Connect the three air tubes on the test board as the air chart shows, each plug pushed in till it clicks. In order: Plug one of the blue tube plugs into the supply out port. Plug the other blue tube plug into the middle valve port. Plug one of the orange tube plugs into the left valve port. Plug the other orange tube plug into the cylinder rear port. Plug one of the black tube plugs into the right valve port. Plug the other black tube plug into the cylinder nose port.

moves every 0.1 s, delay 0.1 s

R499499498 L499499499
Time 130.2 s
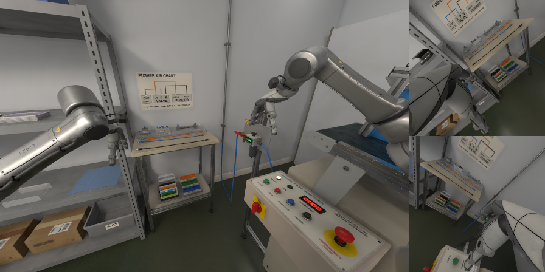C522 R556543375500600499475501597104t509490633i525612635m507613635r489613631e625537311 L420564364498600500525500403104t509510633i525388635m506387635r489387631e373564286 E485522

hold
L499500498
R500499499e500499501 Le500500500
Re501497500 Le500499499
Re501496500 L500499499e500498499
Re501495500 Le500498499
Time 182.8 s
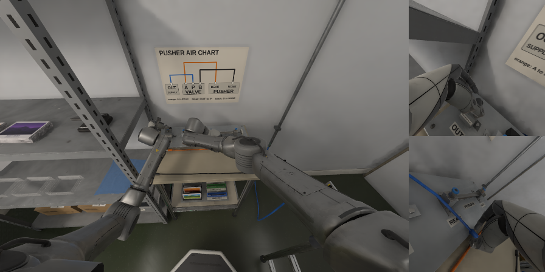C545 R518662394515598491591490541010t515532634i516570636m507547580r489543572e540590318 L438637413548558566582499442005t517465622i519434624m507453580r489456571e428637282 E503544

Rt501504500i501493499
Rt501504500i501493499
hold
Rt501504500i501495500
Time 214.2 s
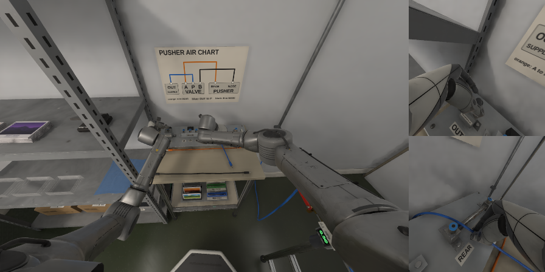C545 R522658410490597522593501538000t517543635i518556636m507547575r489544567e560586322 L438636413548558566582499442005t517465622i519434624m507453580r489456571e428637282 E503544

Rt501514495m500500497r500501497
R501497498t501514495m500500497r500501497
R501495499501500501500t501514495m500500497r500501497
R501492500t501514495m500501497e499494502
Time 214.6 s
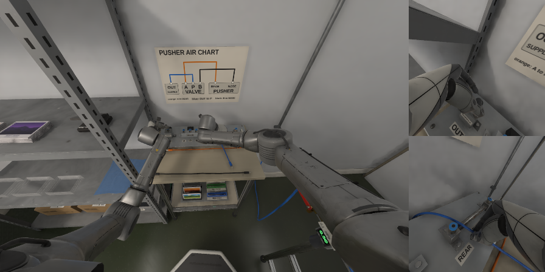C545 R522658410490597522593501538000t517543635i518556636m507547571r489545563e560586322 L438636413548558566582499442005t517465622i519434624m507453580r489456571e428637282 E503544

R500491501501500501500t501514495r500501499
R500489502502500501500t501514495m500501499r500501499
R499487502502500501500t501514495m500501499
R498484504502500501500t501514495
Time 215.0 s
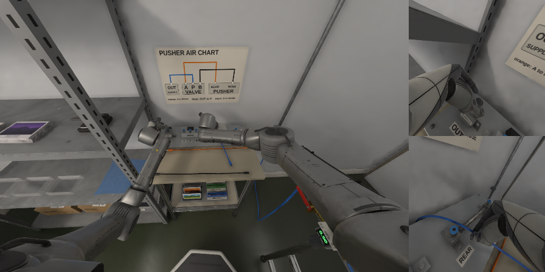C545 R522655411488596524593502538000t517543635i518556636m507548568r489546561e561584323 L438636413548558566582499442005t517465622i519434624m507453580r489456571e428637281 E503544

R497482507503500501500t501514495
R495481511503499500500t501514495
R493479514503498499500t501514495
R492477515504498499500t501514495
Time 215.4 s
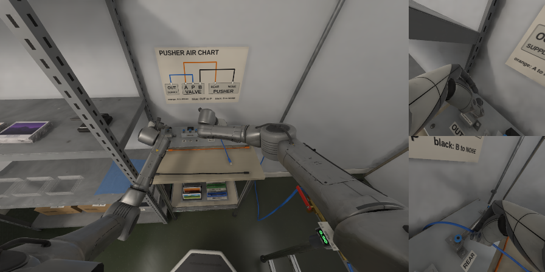C545 R520648415487595528592501538000t517543635i518556636m507549567r489546560e560581324 L438636413548558566582499442005t517465622i519434624m507453580r489456571e427637281 E503544

R493476514504498500500t501514495
R495477508502498500500t501514495e491487504
R497475503501498499500t501514495
R499475500t501514495
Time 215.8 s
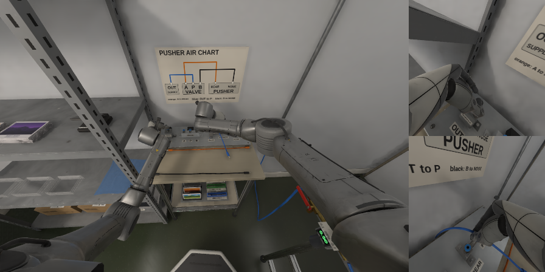C545 R517639421487594531591499541000t517543635i518556636m507549567r489546560e556576326 L438636413548558566582499442005t517465622i519434624m507453580r489456571e428637281 E503544

R499476499499499498500t501514495
R500479498498499497500t501514495
R499480498498499497500t501514495
R500482498498499498500t501514495
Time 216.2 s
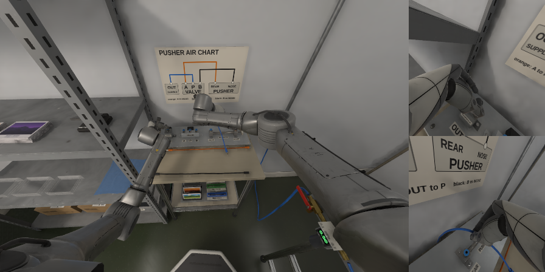C545 R516630422490595530590496543000t517543635i518556636m507549567r489546560e556570327 L438636413548558566582499442005t517465622i519434624m507453580r489456571e428637281 E503544

R500483498497499498500t501514495
R501486498t501514495
R501489498498500499500t501514495
R501493498499500499500t501514495
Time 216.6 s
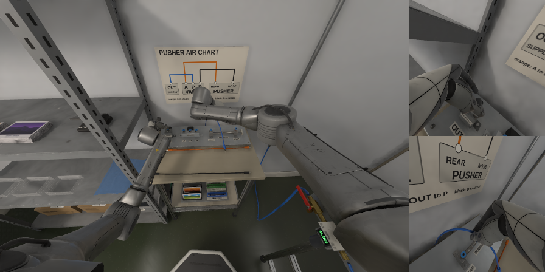C545 R516623421492596526590495544000t517543635i518556636m507549567r489546560e556566328 L438636413548558566582499442005t517465622i519434624m507453580r489456571e428637281 E503544

Rt501514495
R501499498t501514495
Rt501514495
Rt501514495
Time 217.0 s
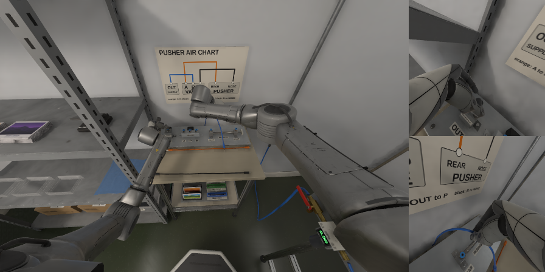C545 R516622421493596525590495544000t517543635i518556636m507549567r489546560e555566328 L438636413548558566582499442005t517465622i519434624m507453580r489456571e428637281 E503544

Rt501514495
Rt501514495
R502499498t501514495
Rt501514495
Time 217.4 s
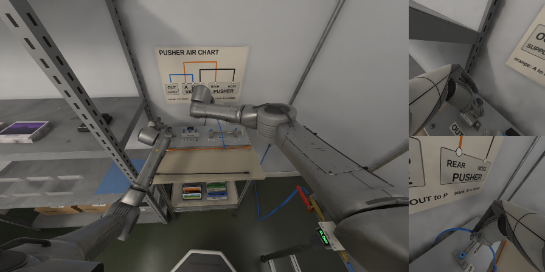C545 R516622421493596525590495544000t517543635i518556636m507549567r489546560e555566328 L438636413548558566582499442005t517465622i519434624m507453580r489456571e428637281 E503544

Rt501514495
Rt501514495
Rt501514495
Rt501514495
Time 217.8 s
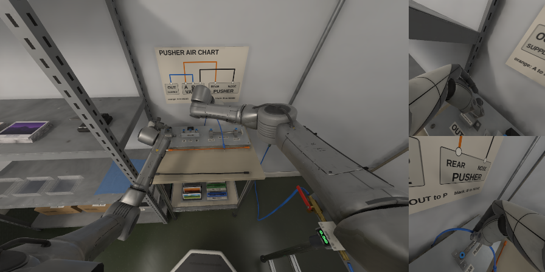C545 R516622421493596525590495544000t517543635i518556636m507549567r489546560e555566328 L438636413548558566582499442005t517465622i519434624m507453580r489456571e428637281 E503544

Rt501514495
Rt501514495 Lt500500501i500499501
Rt501514495 Lt498506506i498491507
Rt501514495 Lt496520512i497475512
Rt501514495 Lt493536511i498463510
